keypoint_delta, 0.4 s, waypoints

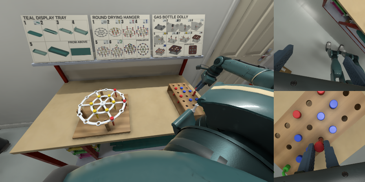R 439 424 506, -19 98 9, 40 0 92, 20. L -545 250 -27, 0 100 0, 79 0 61, 110. Base. Head -37 42. Camera 1412, 0 67 75, 100 0 0

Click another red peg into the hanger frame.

R455447485508500517492500481 L500500500 B500500500 E500500
